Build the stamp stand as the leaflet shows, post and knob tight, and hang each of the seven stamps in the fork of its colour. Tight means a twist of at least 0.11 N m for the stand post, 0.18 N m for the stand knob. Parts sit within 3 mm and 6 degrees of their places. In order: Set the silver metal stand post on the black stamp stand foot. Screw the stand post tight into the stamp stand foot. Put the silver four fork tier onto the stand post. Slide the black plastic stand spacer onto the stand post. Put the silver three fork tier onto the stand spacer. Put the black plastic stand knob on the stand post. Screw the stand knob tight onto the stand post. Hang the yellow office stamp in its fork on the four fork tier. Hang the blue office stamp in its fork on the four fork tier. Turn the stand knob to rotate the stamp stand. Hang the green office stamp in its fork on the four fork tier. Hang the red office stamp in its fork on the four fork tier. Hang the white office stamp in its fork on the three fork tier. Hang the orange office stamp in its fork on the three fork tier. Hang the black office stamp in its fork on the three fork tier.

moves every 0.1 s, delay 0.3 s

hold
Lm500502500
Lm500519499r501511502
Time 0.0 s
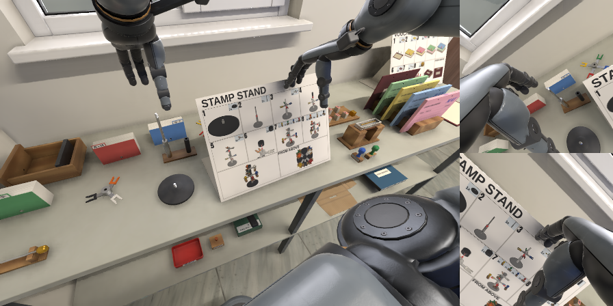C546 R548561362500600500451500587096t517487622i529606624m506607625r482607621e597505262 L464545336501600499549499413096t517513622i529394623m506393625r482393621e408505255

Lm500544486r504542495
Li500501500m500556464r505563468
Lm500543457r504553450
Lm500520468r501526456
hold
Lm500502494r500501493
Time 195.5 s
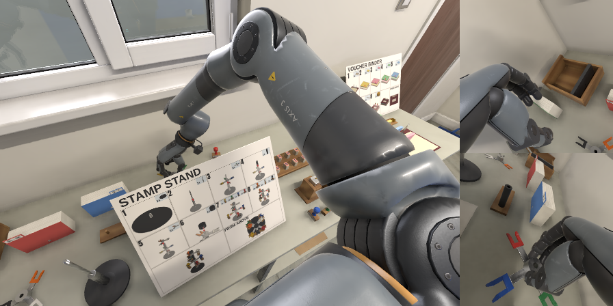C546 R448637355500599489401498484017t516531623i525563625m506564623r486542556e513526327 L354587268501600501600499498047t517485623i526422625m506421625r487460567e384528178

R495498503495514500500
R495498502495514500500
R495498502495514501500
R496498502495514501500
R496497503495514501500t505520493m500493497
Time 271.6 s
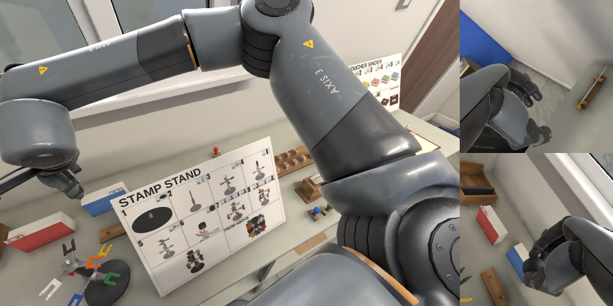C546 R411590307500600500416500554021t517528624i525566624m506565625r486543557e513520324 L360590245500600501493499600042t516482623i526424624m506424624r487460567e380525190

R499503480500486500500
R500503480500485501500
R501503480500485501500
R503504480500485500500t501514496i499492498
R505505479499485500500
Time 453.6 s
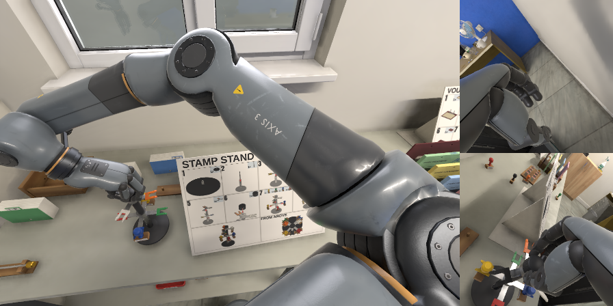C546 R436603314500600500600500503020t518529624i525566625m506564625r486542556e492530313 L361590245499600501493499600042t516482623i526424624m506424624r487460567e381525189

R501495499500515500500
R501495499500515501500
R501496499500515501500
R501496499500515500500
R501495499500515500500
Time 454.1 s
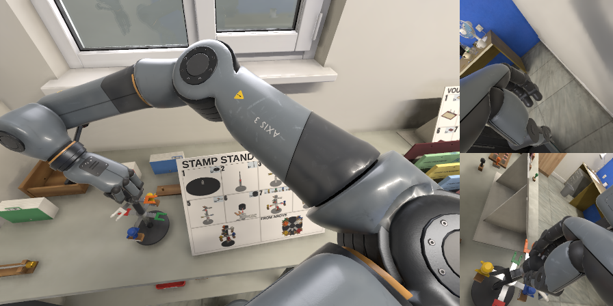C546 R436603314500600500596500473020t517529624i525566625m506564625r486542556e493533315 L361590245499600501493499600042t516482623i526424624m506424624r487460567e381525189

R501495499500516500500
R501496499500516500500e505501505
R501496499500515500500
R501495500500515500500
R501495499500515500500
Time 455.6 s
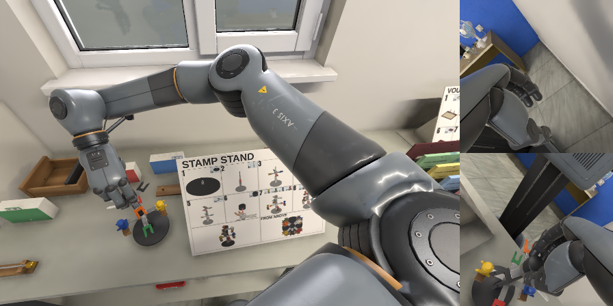C546 R436603313501600500545499411020t517529624i525566625m506564625r486542556e504538325 L360590245499600501493499600042t516482623i526424624m506424624r487460567e381525189

hold
hold
hold
hold
R501495498
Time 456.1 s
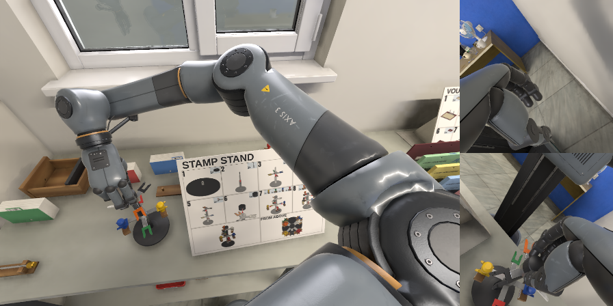C546 R436603313500600499540499408020t517529624i525566625m506564625r486542556e506538325 L361591245499600500493499600042t516482623i526424624m506424624r487460567e381525189

R502495498
hold
hold
hold
hold
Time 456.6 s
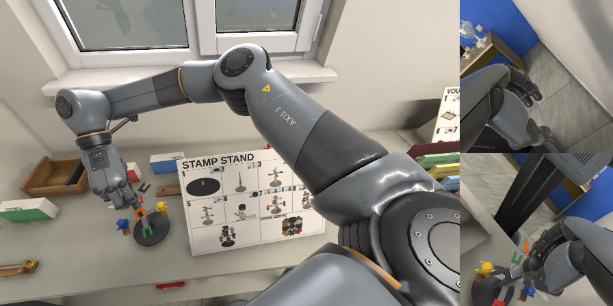C546 R436603313500600499540499408020t517529624i525566625m506564625r486542556e506537326 L361591245499600501493499600042t516482623i526424624m506424624r487460567e381525189

R500497499
R500498499
R501499499
R501499499
R501498499
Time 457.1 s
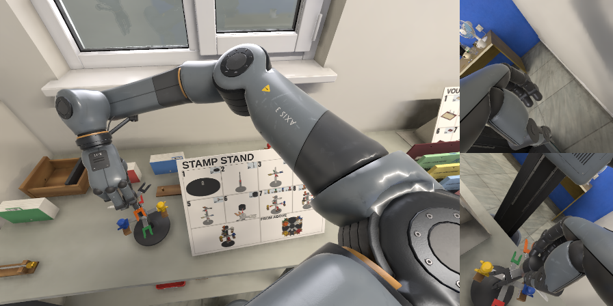C546 R436604313500600499540499408020t517529624i525566625m506564625r486542556e506538326 L360591245499600501493499600042t516482623i526424624m506424624r487460567e380525189

R501498499
R501498499
R501498499
R500497499
R500497499
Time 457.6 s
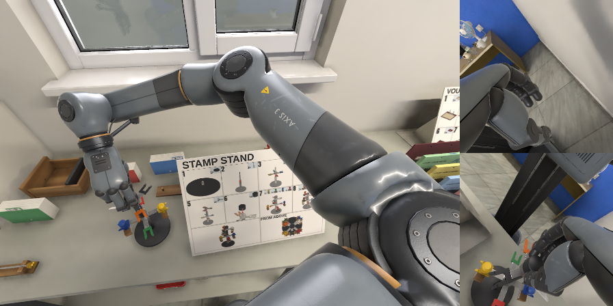C546 R436606313500600499540499408020t517529624i525566625m506564625r486542556e506538326 L360591245499600501493499600042t516482623i526424624m506424624r487460567e380525189

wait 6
R500498499
R500499499
hold
R500500499
hold
hold
hold
hold
hold
R500496500
hold
hold
hold
R501496499
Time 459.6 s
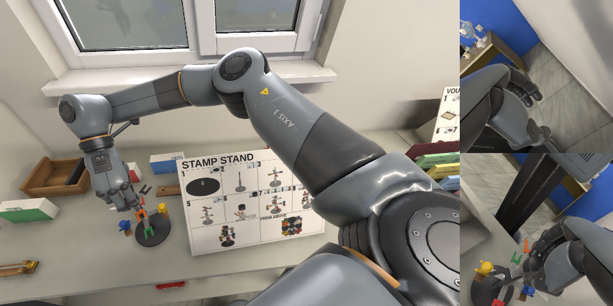C546 R436606313500600499540499408019t517529624i525566624m506564625r486542556e505539326 L360591245499600501493499600042t516482623i526424624m506424624r487460567e380525189

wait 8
R501499499t502520494i499489497m500490496
Rt500503499i500498499m500498499
Rt500499500i500501500m500501500
Rt500499500i500502500m500502500
Rt500499500i500502500m500502500
Rt500499500i500503500m500503500
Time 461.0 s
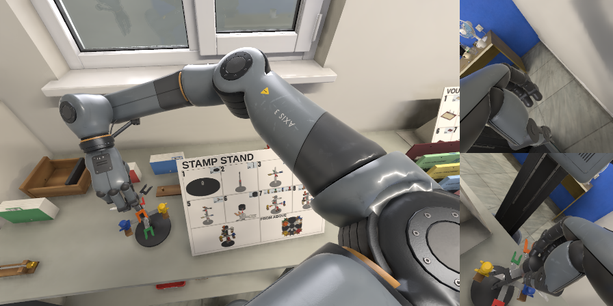C546 R436606313500600499540499408021t517528624i525566625m506564625r486542556e505539326 L360591245499600501493499600042t516482623i526424624m506424624r487460567e380525189

Rt500493499i501507500m500507500r500499503
Rt500489499i501509500m500510500r500498506
Rt500492499i501506500r500498507
Rt500497500i500502500r500499506
Rr500500504
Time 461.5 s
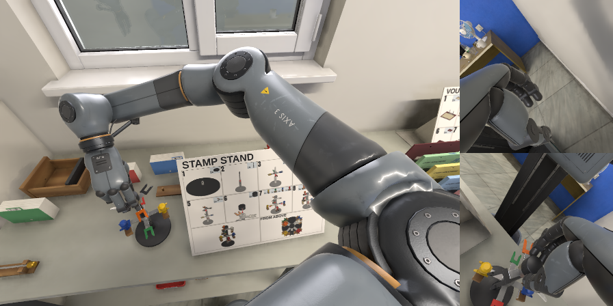C546 R436606313500600499540500408029t517524624i526571625m506568625r487542557e505539326 L360591245499600501493499600042t516482623i526424624m506424624r487460567e380525190

Rr500500503
R500500500
hold
hold
hold
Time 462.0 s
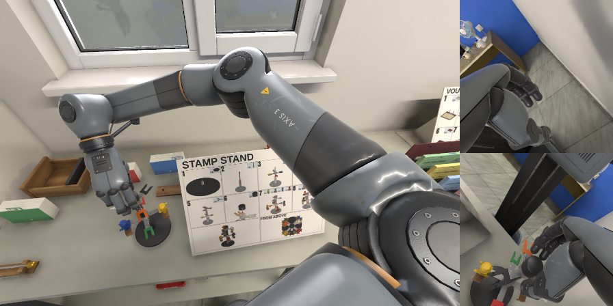C546 R436606313500600499540500408043t517517623i526576625m506576625r487540566e505539326 L360591245499600501493499600042t516482623i526424624m506424624r487460567e380525190

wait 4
R500500500
hold
R500500501
hold
R500500500
Rt500502500i500499500m500497499
R500497500t500503500m500498499
R500492500t501512498i500495499m500494498r500500499
R500485499t500501500i500499500m500500501r500500501
R501479499t500509499i500495500m500495500r500500499
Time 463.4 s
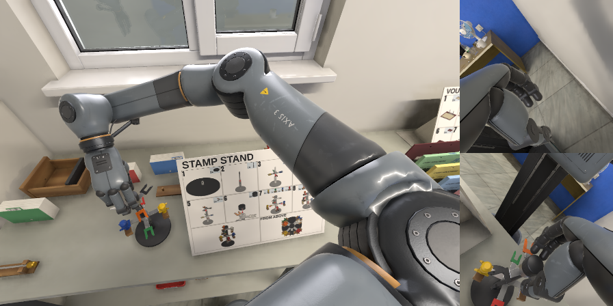C546 R436606313500600499540499408041t517518623i526576625m506575625r487540566e505539326 L360591245499600501493499600042t516482623i526424624m506424624r487460567e380525190

R510476498501500499500t499496501i500500501m500501501r500500501
R522476495501500498500
R534480492501500498500
R543484492501500498500i500501500
R544491494
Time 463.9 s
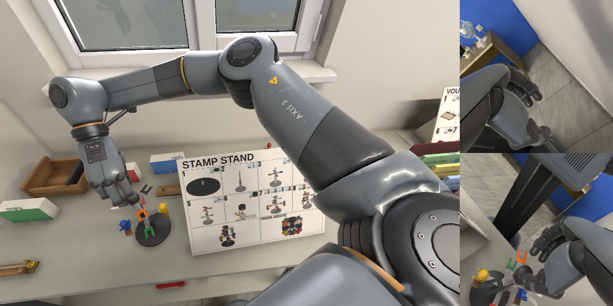C546 R439596313501600500540500408031t517524623i526572625m506571624r487540566e508534326 L360591245499600501493499600042t516482623i526424624m506424624r487460567e381525190

R540497496500500498500
R538500499
R539501501500500498500e534493502
R540501502
R541500502500500498500
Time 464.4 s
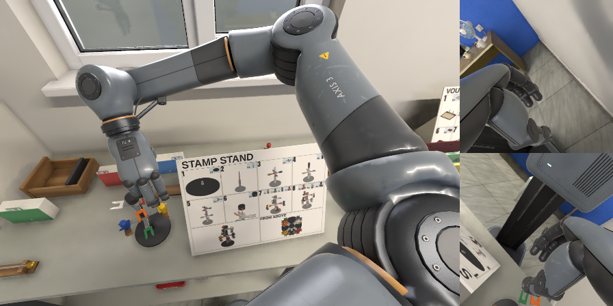C546 R461590309503600502540501408036t516521624i526573625m506573625r487540567e527526331 L360591245499600501493499600042t516482623i526424624m506424624r487460567e380525190

R541501502
R541501503500499498500
R541501504
R542501504
R542500503500500498500e537497488
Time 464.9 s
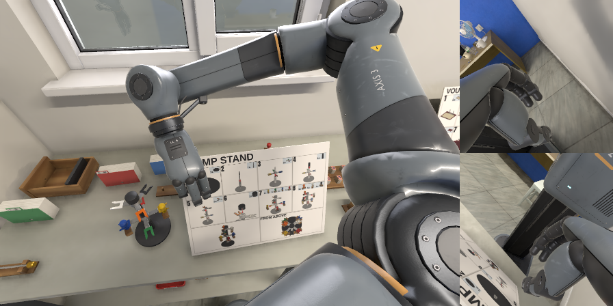C546 R483590310505600503540501409036t516521624i526573625m506573625r487540567e548523331 L360591245499600501493499600042t516482623i526424624m506424624r487460567e380525190

R541500503
R540500502
R540500502500499498500
R540500502501498497500
R540500502501498497500
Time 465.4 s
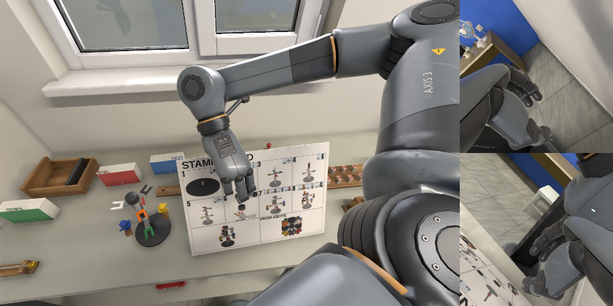C546 R506591312506600503541501409036t516521624i526573625m506573625r487540567e569523325 L360591245499600501493499600042t516482623i526424624m506424624r487460567e380525190

R541502503501497497500
R541503504502497496500
R540505503502497496500
R540506503501497497500
R541507503501497497500
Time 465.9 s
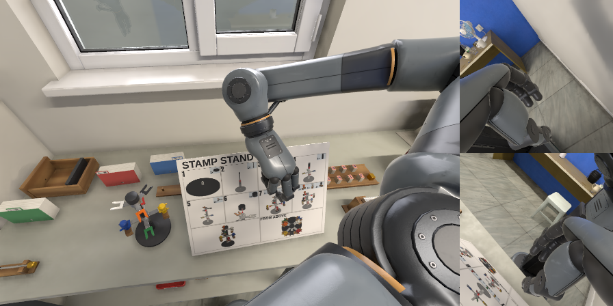C546 R528591313510599506545501411036t516521624i526573625m506573625r487540567e588526313 L360591245499600501493499600042t516482623i526424624m506424624r487460567e380525190

R540508503501496496500
R540510503501496496500
R539510503502497497500e518509469
R539511502502497497500
R538512501502497497500
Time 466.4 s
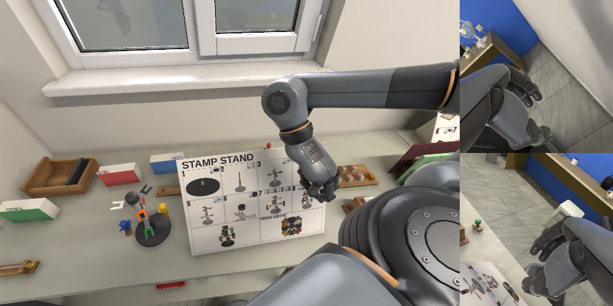C546 R550595314515599509550501414036t516521624i526573625m506573625r487540567e601529297 L360591245499600501493499600042t516482623i526424624m506424624r487460567e380525190

R539513500501497496500e508499469
R537512500501496496500e504491471
R537512499502495496500e502488472
R537513499503495497500e500484474
R537516497502495497500e496480477
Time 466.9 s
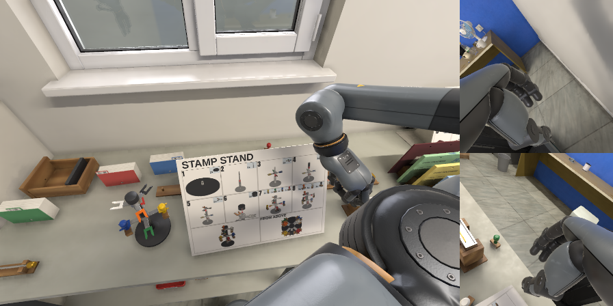C546 R572601315519597513555500417036t516521624i526573625m506573625r487540567e609531279 L360591245499600501493499600042t516482623i526424624m506424624r487460567e380525190

R538519496502494497500e493480480
R537521495503494497500
R535522494503494497500
R532524492502494496500
R528525491502494497500
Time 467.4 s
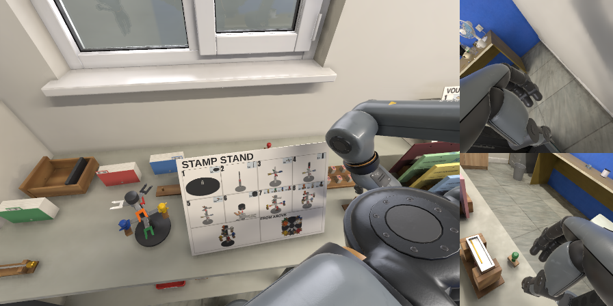C546 R592610313522596519564500423036t516521624i526573625m506573625r487540567e608523265 L360591245499600501493499600042t516482623i526424624m506424624r487460567e380525190

R523528490503493498500
R518530488502492498500e497493512
R513529487501492498500
R510527488501493499500
R507521492501494500500
